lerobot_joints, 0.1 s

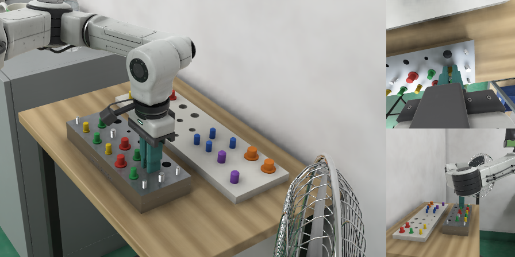R joints -49 76 93 125 -77 -96 -76, 649 -80 863, 0 0 -100, 0 -100 0, 11. Torso joints 354. Base. Camera 120 -882 1560, 52 66 -54, 80 -59 5
{"j1.pos": -48.8, "j2.pos": 75.6, "j3.pos": 92.7, "j4.pos": 124.7, "j5.pos": -76.6, "j6.pos": -95.8, "j7.pos": -75.7, "grip.pos": 11, "t1.pos": 354.1, "forward.pos": 0.0, "left.pos": 0.0, "turn_left.pos": 0.0}

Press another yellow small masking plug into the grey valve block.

{"j1.pos": -48.4, "j2.pos": 75.7, "j3.pos": 92.6, "j4.pos": 124.8, "j5.pos": -76.7, "j6.pos": -96.0, "j7.pos": -76.1, "grip.pos": 31, "t1.pos": 354.2, "forward.pos": 0.0, "left.pos": 0.0, "turn_left.pos": 0.0}
